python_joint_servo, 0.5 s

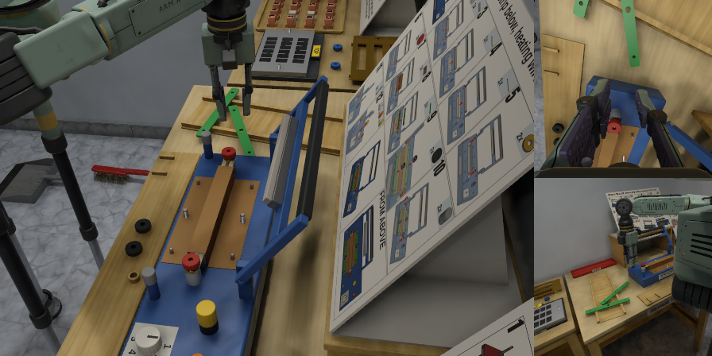R joints 69 108 -72 122 115 -96 -45, 599 -24 148, 0 -1 -100, 98 21 0, 30. Torso joints 605. Base. Camera 793 -821 660, -13 76 -64, 99 14 -4
arm.servo_j([1.205, 1.887, -1.249, 2.131, 2.004, -1.669, -0.790])
arm.gripper.move(0.030)
torso.move(0.605)
base.move(0.000, 0.000, 0.000)

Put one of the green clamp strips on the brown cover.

arm.servo_j([1.031, 1.882, -1.328, 2.175, 1.961, -1.588, -0.729])
